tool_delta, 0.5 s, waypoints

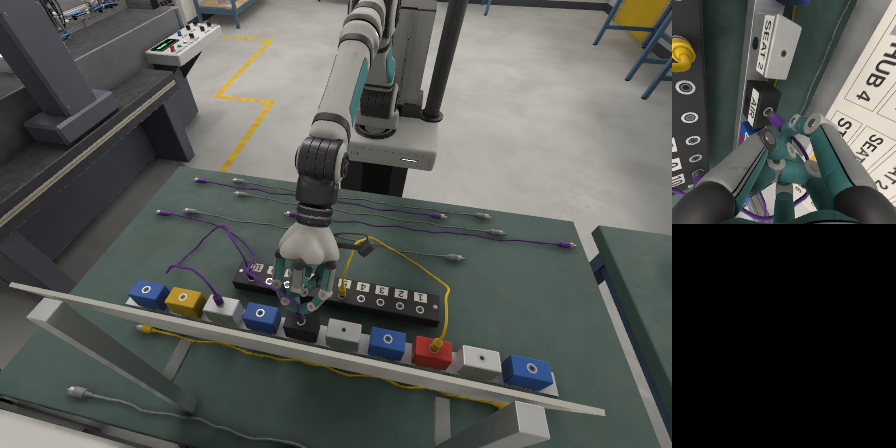R -64 506 257, -16 77 -61, -72 -52 -47, 21, tips 0 23 110, 7 -2 142, -16 -18 82, -4 7 142, -23 -8 146. Base. Camera 619, 0 75 66, 100 0 0

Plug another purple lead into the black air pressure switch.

R494492509500500500501t500505490i488508490m503501512r510490490
